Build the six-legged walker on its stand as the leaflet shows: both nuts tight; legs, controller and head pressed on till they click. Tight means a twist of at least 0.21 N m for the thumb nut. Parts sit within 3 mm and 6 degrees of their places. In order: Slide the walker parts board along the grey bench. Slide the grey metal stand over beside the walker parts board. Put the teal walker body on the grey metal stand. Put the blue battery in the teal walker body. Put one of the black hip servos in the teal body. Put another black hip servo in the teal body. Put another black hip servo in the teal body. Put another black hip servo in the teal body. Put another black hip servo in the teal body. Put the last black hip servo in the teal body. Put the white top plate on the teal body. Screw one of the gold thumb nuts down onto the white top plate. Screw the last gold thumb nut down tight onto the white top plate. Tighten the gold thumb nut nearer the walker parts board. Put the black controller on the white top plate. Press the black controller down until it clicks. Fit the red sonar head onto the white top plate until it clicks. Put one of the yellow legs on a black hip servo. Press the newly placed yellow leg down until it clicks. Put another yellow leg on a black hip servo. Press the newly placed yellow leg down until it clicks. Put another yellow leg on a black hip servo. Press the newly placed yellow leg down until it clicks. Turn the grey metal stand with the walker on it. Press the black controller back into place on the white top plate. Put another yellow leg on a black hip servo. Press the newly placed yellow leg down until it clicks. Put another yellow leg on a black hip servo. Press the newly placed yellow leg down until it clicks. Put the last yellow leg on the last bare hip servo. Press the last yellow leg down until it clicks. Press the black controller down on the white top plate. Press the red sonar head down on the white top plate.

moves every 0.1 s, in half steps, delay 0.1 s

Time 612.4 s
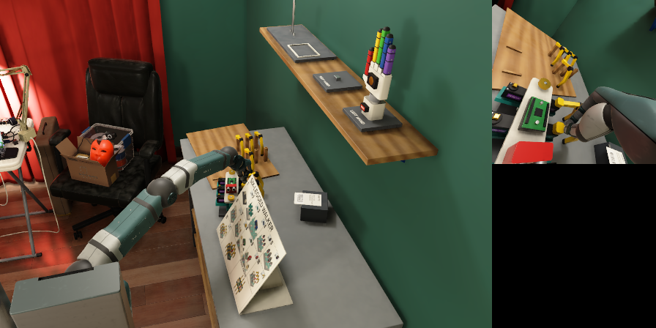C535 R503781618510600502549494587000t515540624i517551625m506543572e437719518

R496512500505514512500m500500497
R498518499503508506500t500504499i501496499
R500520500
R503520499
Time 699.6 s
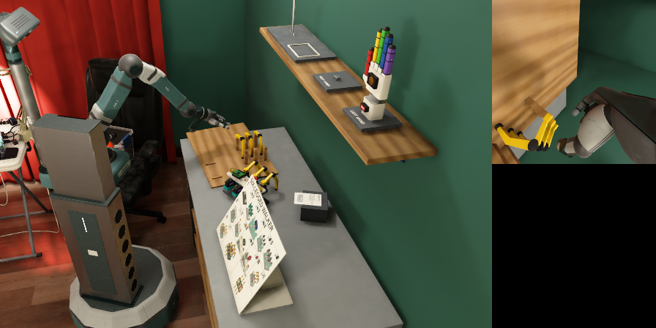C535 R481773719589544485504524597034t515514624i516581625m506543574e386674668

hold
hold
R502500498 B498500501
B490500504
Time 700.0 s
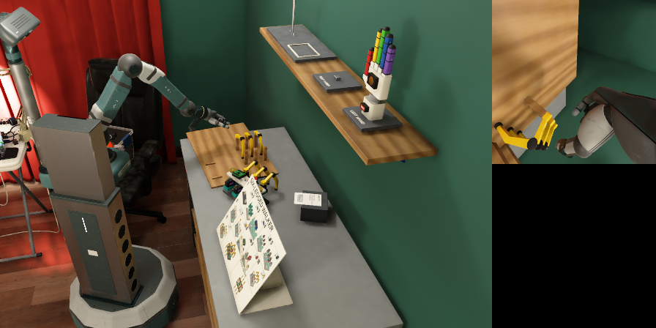C535 R481773719589544485504524597034t515513624i516581625m506543574e385673668

B480500506
B469500504
B459500503
B450501507
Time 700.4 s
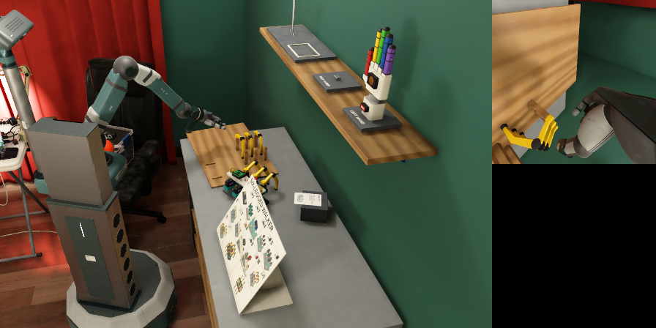C535 R475773715589544489500524597034t515513624i516581625m506543574e382673662

B443501510
B438501514
B434501517
B432500519
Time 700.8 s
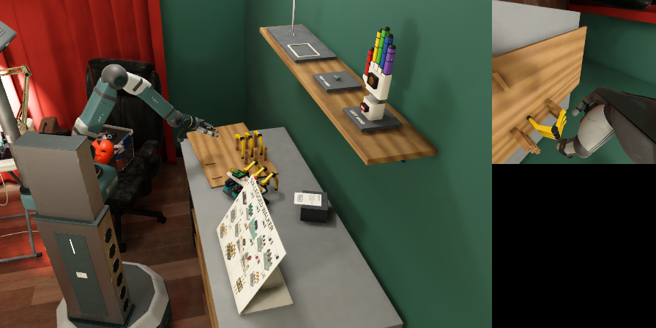C535 R466773696590544493496524597034t515513624i516581625m506543574e376673640

B432500521
R498498502 B434500520
R500500502 B438501520
B444501520
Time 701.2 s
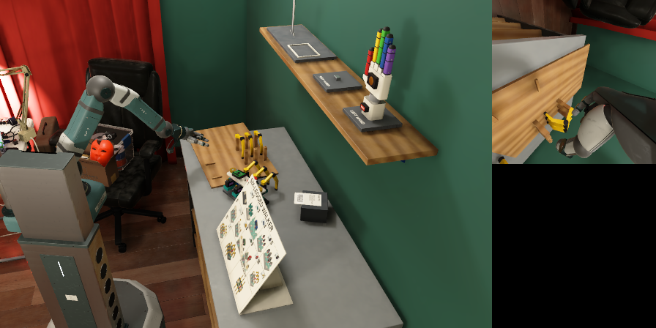C535 R456772675590544498490524596034t515513624i516581625m506543574e370673614

B451500519
B459501517
B469501511
B480501509
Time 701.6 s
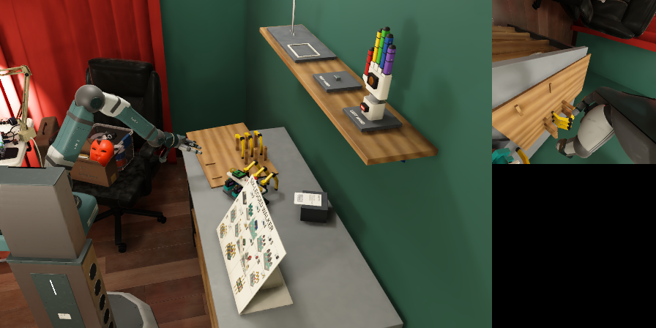C535 R450772661590544502486524596034t515513624i516581625m506543574e366673594

B491501507
hold
hold
hold
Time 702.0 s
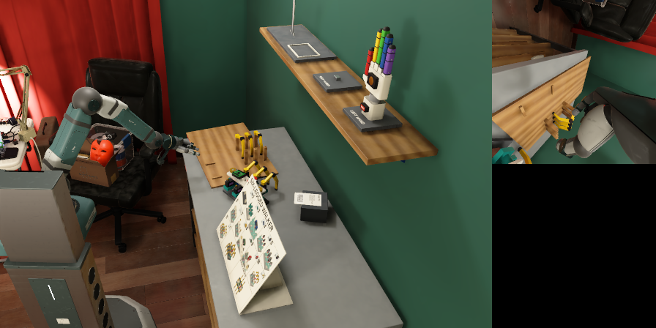C535 R448773659590544504484524596034t515513624i516581625m506543574e365673590

hold
hold
hold
R509500496503504505500 B500500500
R518498492506510510500
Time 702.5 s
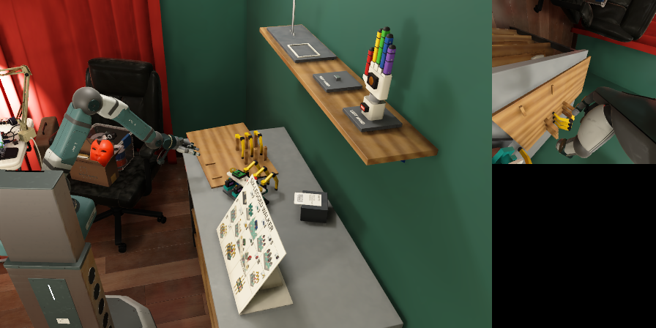C535 R448773659590544504484524596034t515513624i516581625m506543574e365673590

R527498488509514514500
R534498485510518517500
R539498482511522521500
R544496479513526524500
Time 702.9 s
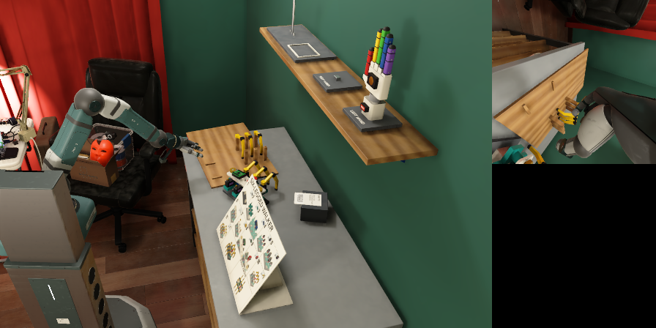C535 R453772657585552498492517598034t515513624i516581625m506543574e367674589

R546496480515526522500
R548496480516526520500
R548496480516526520500
R546496478515528522500
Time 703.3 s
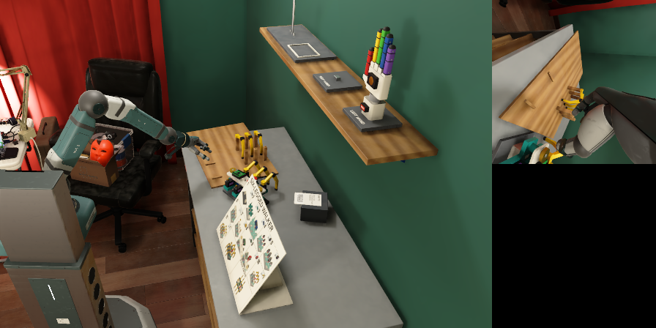C535 R463772652574566489509507599034t515513624i516581625m506543574e371676588

R546496478515528522500
R546496478516528520500
R548498478516528518500
R549498477514528518500
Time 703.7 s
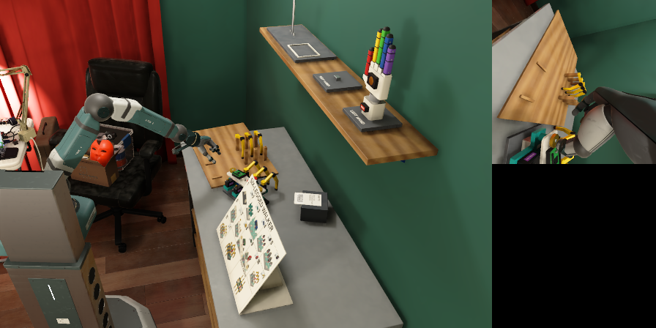C535 R472772648559579483529498596034t515513624i516581625m506543574e376679587

R547498476514528518500
R546496478516528518500
R546498478516528518500
R547498476516528518500
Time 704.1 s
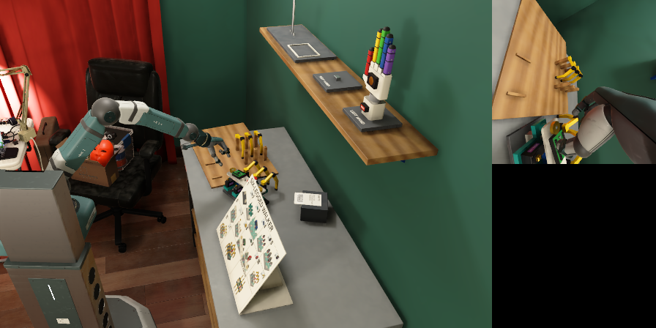C535 R482772643544588482549493587034t515513624i516581625m506543574e381683586

R547498476517528516500
R547498476515528516500
R542498479513526513500
R535502482512522511500
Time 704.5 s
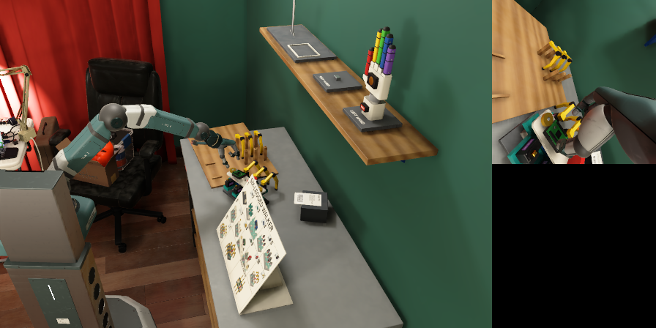C535 R491772638528595485567492573034t515513624i516581625m506543574e388688585

R521514489508514508500
R510524494503506503500
R505520497
hold
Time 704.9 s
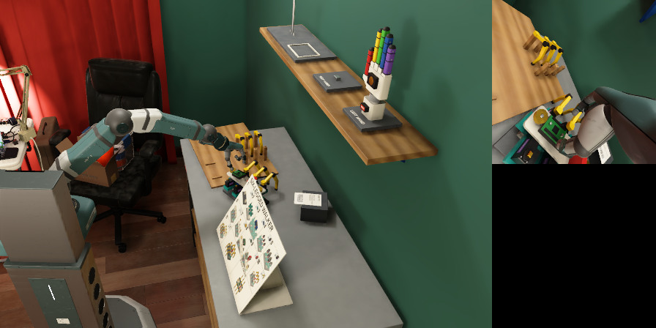C535 R496775636520597488576492565034t515513624i516581625m506543574e392692585

R500500500500500500500
hold
hold
hold
R498504500496496499500
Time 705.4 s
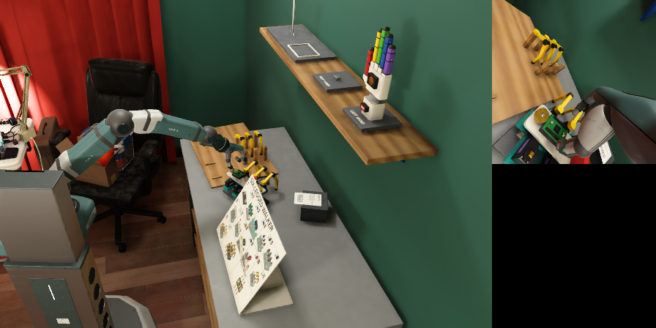C535 R496776636520597488576492565034t515513624i516581625m506543574e392693585

R500508500492492498500
R500512502491488496500
R500514502489486495500
R498522501490488498500
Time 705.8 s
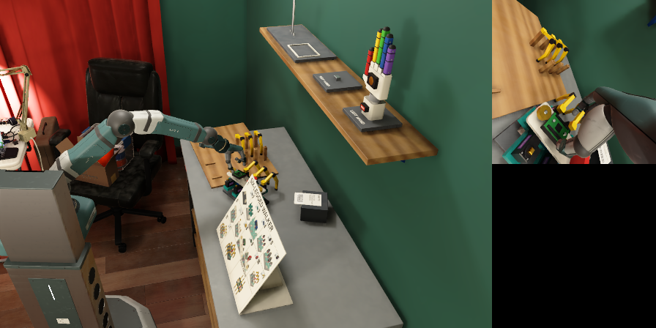C535 R496778636523596484571494570034t515513624i516581625m506543574e392694585

R500528502492490498500
R500532500
R500530500
R500518500
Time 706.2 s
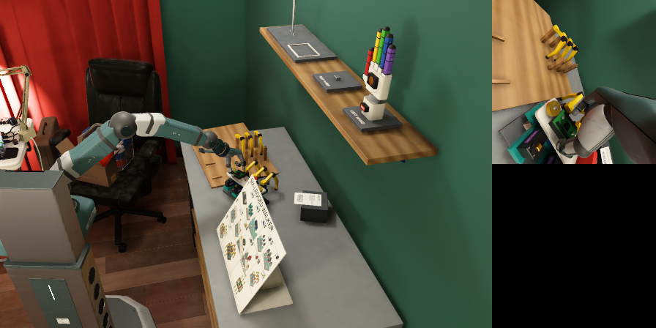C535 R496784636525595481567497574034t515513624i516581625m506543574e394696587

R500506500
hold
Rt500505500i500495500
hold
Rt500505500i500495500
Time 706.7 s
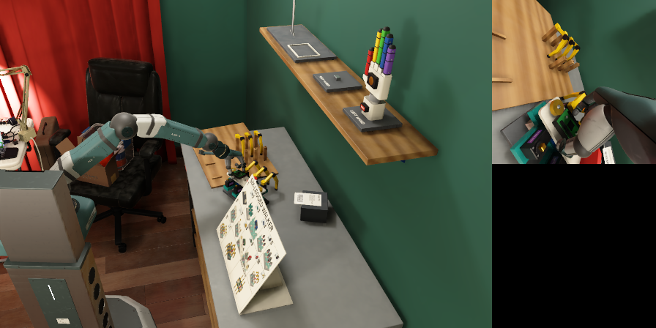C535 R496785636526595481567497574033t515514624i516580625m506543574e394697587

Rt500504500i500496500
Ri500496500
Rt500503500i500496500
Rt500503500i500496500
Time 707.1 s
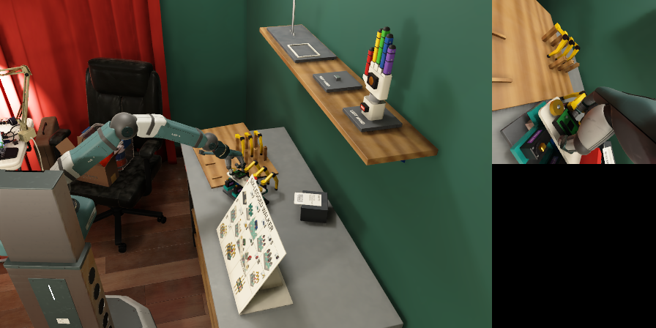C535 R496785636526595481567497574024t516519624i516574625m506543574e394697587

Rt499500500i500499500
Rt500505499i500495499m500500499
Rt501510498i501490498m500500497
Rt501512498i501488498
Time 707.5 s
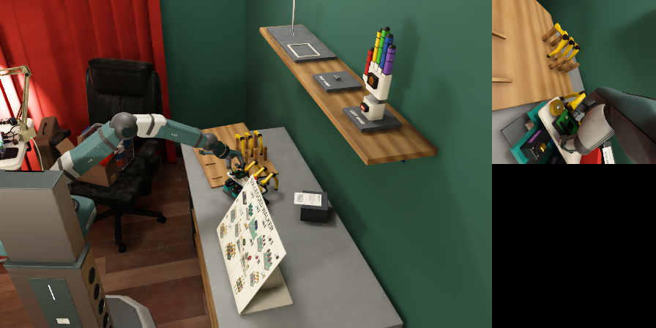C535 R496785636526595481567497574023t515520624i515572625m506543574e394697587

Rt501513498i501488498m500500497
Rm500500497
Ri501488498m500500497
Rm500500497
hold
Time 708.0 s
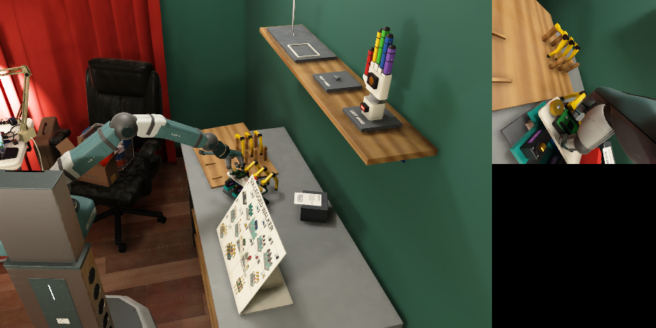C535 R496785636526595481567497574021t515522624i515572625m506543569e394697587

R500494498m500500497
R500488498
R503482497500500500500m500500497
R503480495
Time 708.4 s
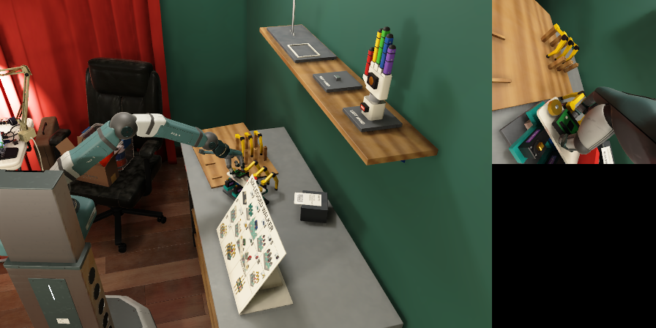C535 R496784635526595481567497574021t515521624i515572625m506543565e394697587

R503486497
Rm500501499
hold
hold
hold
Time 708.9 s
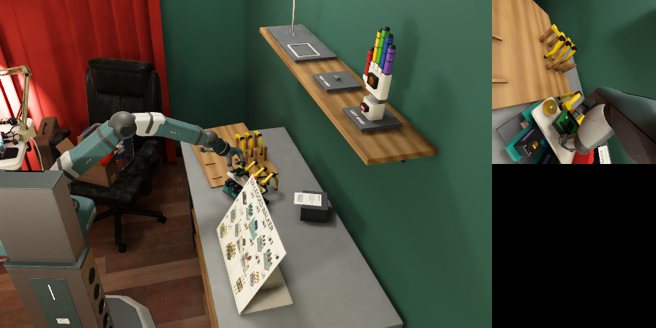C535 R497782635526595481567497574022t515521624i515572625m506544563e394696586

R498478500
R497458503
R487450522500496500500
R475456544501494502500
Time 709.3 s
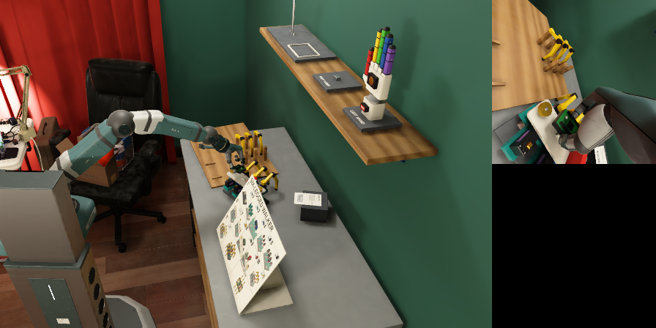C535 R496776636526595481567497574022t515521624i515572625m506544563e392694586

R461474569501492502500
R453490588503490503500
R447498596503488505500
R444500598503488505500
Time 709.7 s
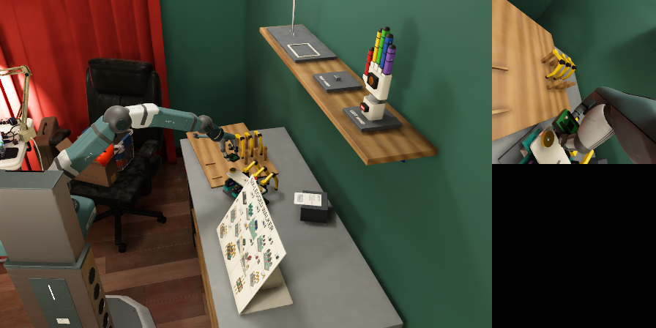C535 R488771651525596484562497579022t515521624i515572625m506544563e389692590

R444500600503488505500
R444500600503488505500
R444502600503488505500
R444500598503490505500
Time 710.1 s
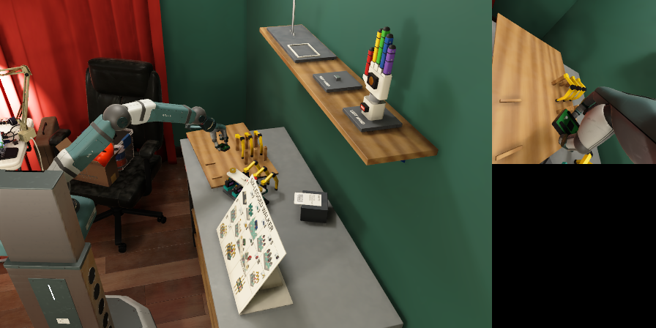C535 R476771672523597488555498584022t515521624i515572625m506544563e385695598

R444500598503490505500
R447498596503490505500
R450500589501490502500
R457500576501492502500
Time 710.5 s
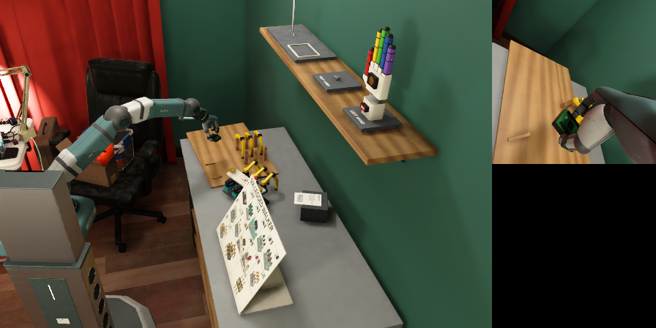C535 R465771693520598491548498588022t515521624i515572625m506544563e383701607

R466500558501494502500
R476500542501496502500
R487500522
hold
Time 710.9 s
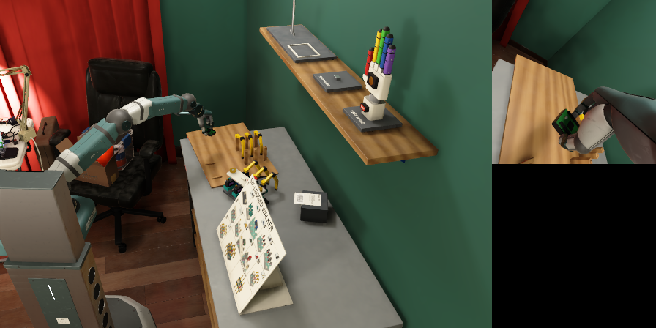C535 R458772704519598492545498589022t515521624i515572625m506544563e381708614

hold
hold
B496500501
Rt500512498i502487497m500501499 B483500502
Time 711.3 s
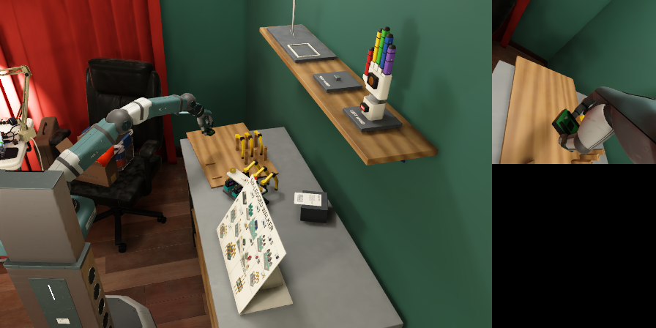C535 R458772704519598493545498589022t515521624i515572625m506544563e381708614

B467500503
B455500504
B450500505
B454500505
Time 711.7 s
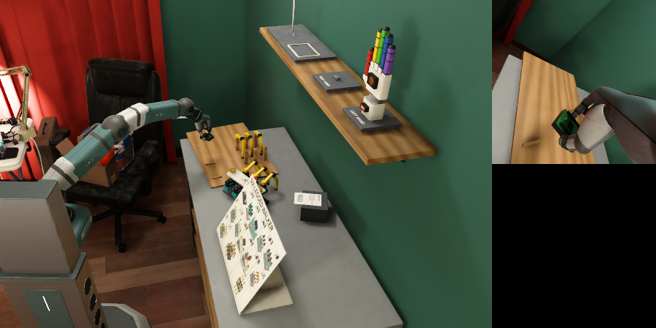C535 R457771690519598493544498590022t515521624i516571625m506545562e380708602

B464500505
B480500503
B494500496
B500500480
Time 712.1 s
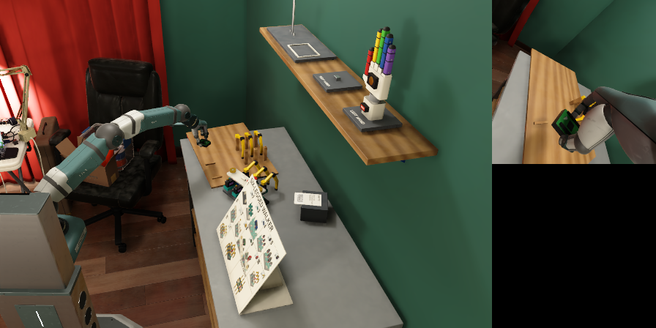C535 R454771678519598493543498590022t515521624i516571625m506545562e379708587

R502502500 B501500462
R503498495 B500500447
R502498498 B500500437
R500500500 B500500434
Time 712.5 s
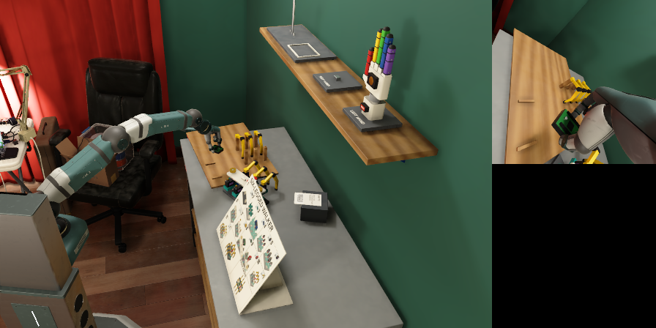C535 R474771662518598491553498584022t515521624i516571625m506545562e386708582

B500500436
B500500444
B500500457
B500500474
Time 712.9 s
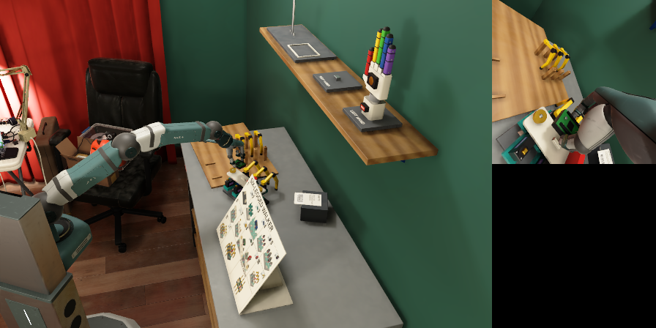C535 R498771634516598488568498573022t515521624i516571625m506545562e398708570

R498500502t502513497i501488497
R498498502
hold
R500500500
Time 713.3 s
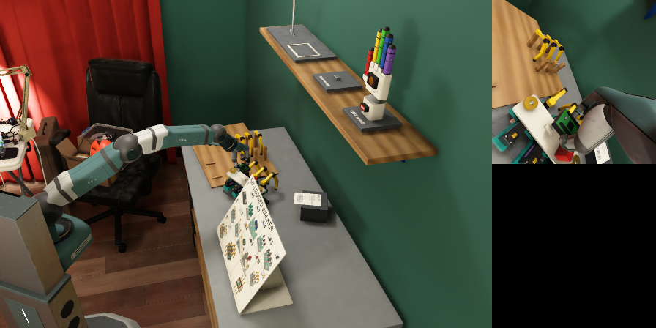C535 R501771629516598487570498571022t515521624i515571625m506545562e400708567

hold
R500500500
hold
hold
R500486500
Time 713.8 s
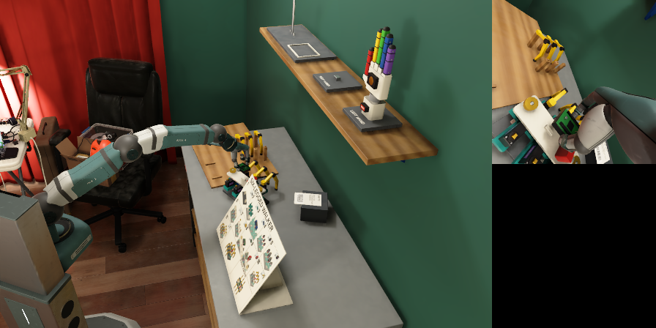C535 R501771629516598487570498572022t515521624i515571625m506545562e400708567

R500478500
R500498502
R500532502
R500550502
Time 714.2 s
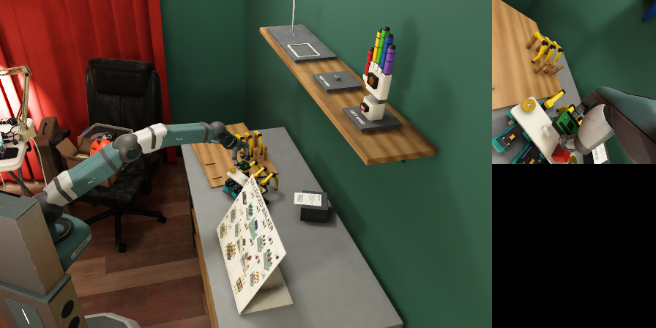C535 R501769629516598488570498572022t515521624i515571625m506545562e400708567

R500548500
R498538500
R498528500
R500516500
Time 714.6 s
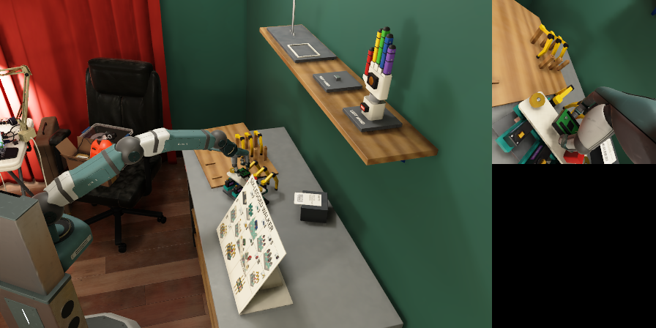C535 R501779630516598487570498572022t515521624i515571625m506545562e401711568

hold
hold
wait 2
R500506500
R500512500500502502500
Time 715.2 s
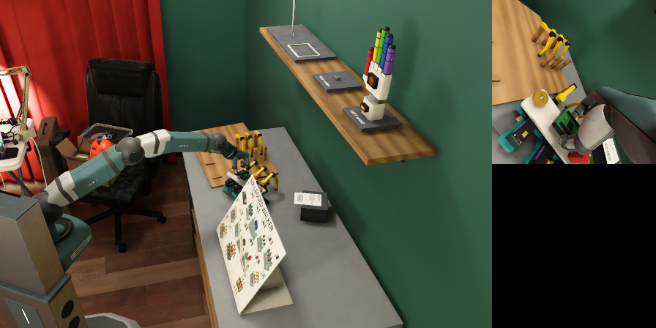C535 R501781630516598487570498572022t515521624i515571625m506545562e402711568

R500516500
R502514500
R502508498
R502502500
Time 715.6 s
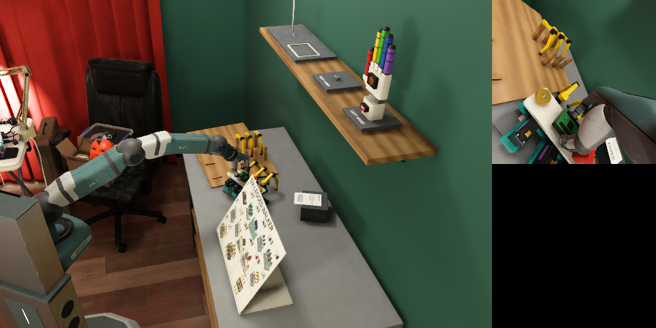C535 R501784630515598487570499571022t515521624i515571625m506545562e402713568

hold
R500502502
R498502502
R496500500
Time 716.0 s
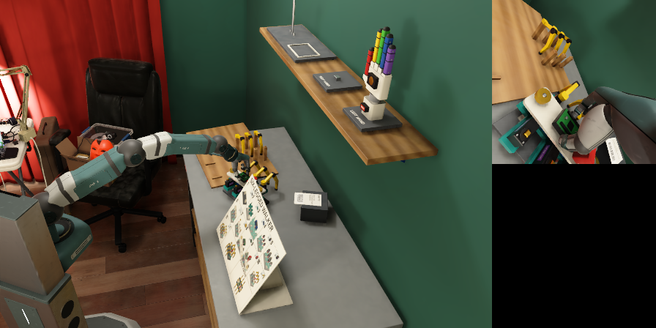C535 R502785630515598487570499571022t515521624i515571625m506545562e402714568

R496500498
R498500496
hold
R502500498
